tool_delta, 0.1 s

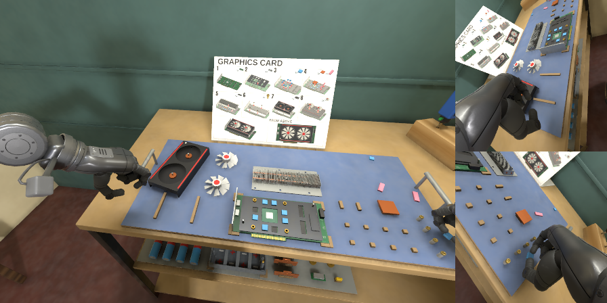R 498 481 223, 0 100 0, -27 0 96, 3, tips 18 34 106, 18 59 108, 7 45 63, -10 42 56, -22 42 51. L -234 393 297, 0 100 0, -85 0 -53, 10, tips 17 -29 107, 18 -65 108, 7 -43 74, -10 -40 66, -22 -39 60. Base. Camera 516, -1 68 74, 100 2 0

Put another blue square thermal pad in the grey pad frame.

R524537492500500512497t500505498i501494497m500500500r500500500l501500500 L500501500500500500501t500500500i500500500m500500500r500500499l501500499 B500500500
